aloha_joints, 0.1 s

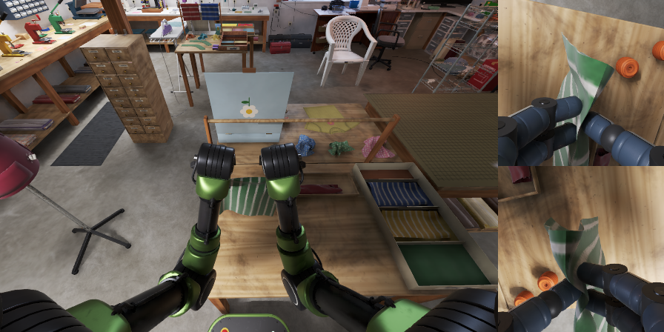R joints -25 21 131 -23 -105 -166, 520 -78 356, 17 -2 -98, -98 8 -17, 0, tips 0 -8 143, 12 6 145, -12 7 145. L joints -24 20 132 -23 -105 -166, 518 81 357, 17 2 -99, 98 8 17, 0, tips 0 9 143, 12 -8 145, -12 -8 145. Torso joints 677. Base. Head 0 48. Camera 113 0 881, 67 0 -74, 0 -100 0
[-0.428, 0.357, 2.298, -0.402, -1.831, -2.904, 0.00, 0.000, 0.009, 0.143, 0.012, -0.008, 0.145, -0.012, -0.008, 0.145, -0.435, 0.358, 2.291, -0.407, -1.824, -2.899, 0.00, 0.000, -0.008, 0.143, 0.012, 0.006, 0.145, -0.012, 0.007, 0.145, 0.677, 0.000, 0.000, 0.000, -0.001, 0.837]

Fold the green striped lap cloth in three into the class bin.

[-0.427, 0.358, 2.298, -0.402, -1.831, -2.904, 0.00, 0.000, 0.007, 0.143, 0.012, -0.006, 0.144, -0.012, -0.007, 0.144, -0.435, 0.358, 2.291, -0.407, -1.824, -2.899, 0.00, 0.000, -0.007, 0.143, 0.012, 0.004, 0.144, -0.012, 0.006, 0.145, 0.677, 0.000, 0.000, 0.000, -0.004, 0.837]
